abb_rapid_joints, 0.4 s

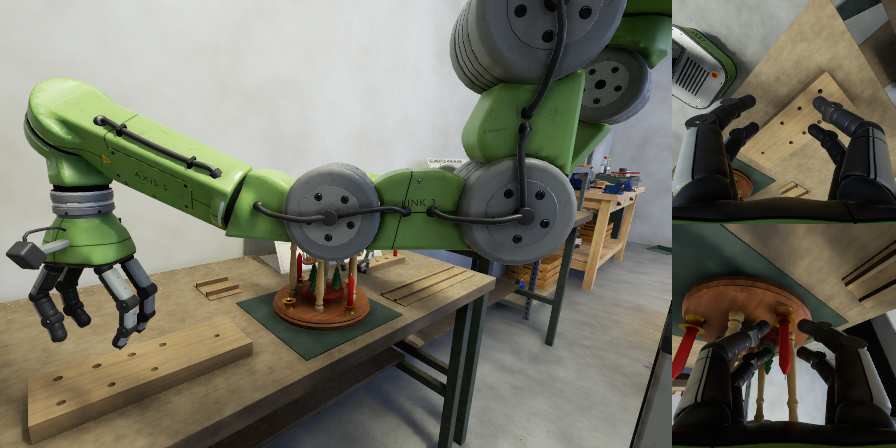R joints -1 30 33 27 151 144 -90, 547 -80 846, -37 44 -82, -77 -63 1, 30, tips 18 -23 146, 18 23 147, -18 23 147, -18 -23 146. L joints 41 -1 75 38 122 145 -57, 431 505 921, 0 -1 -100, 74 67 0, 63, tips 19 39 146, 18 -39 147, -18 -39 147, -18 38 146. Torso joints 692. Base. Camera -56 556 1160, 71 -67 -22, -68 -73 5
T_ROB_R: MoveAbsJ [-0.7,30.2,33.0,26.9,151.1,144.5,-90.5], vmax, fine, tool0;
T_ROB_R: g_MoveTo 29.5;
T_ROB_R: Set_thumb [18.3,-22.6,146.4];
T_ROB_R: Set_index [18.4,23.0,146.6];
T_ROB_R: Set_middle [-18.4,23.2,146.5];
T_ROB_R: Set_ring [-18.4,-23.0,146.3];
T_ROB_L: MoveAbsJ [41.4,-1.4,74.8,37.9,122.4,145.1,-56.7], vmax, fine, tool0;
T_ROB_L: g_MoveTo 62.5;
T_ROB_L: Set_thumb [18.7,39.1,146.2];
T_ROB_L: Set_index [18.4,-39.4,146.9];
T_ROB_L: Set_middle [-18.4,-38.8,146.9];
T_ROB_L: Set_ring [-18.4,38.4,146.1];
Set_torso [692.1];
Set_base [0.0,0.0,0.0];

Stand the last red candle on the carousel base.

T_ROB_R: MoveAbsJ [0.0,31.2,34.2,25.4,149.7,146.2,-91.9], vmax, fine, tool0;
T_ROB_R: Set_thumb [18.3,-23.0,146.5];
T_ROB_R: Set_index [18.4,23.1,146.6];
T_ROB_R: Set_middle [-18.4,23.3,146.4];
T_ROB_R: Set_ring [-18.4,-23.2,146.5];
T_ROB_L: g_MoveTo 62.4;
T_ROB_L: Set_thumb [18.7,39.5,146.2];
T_ROB_L: Set_index [18.4,-39.3,147.0];
T_ROB_L: Set_middle [-18.4,-38.7,147.0];
T_ROB_L: Set_ring [-18.4,38.7,146.2];
Set_base [0.0,0.1,0.0];
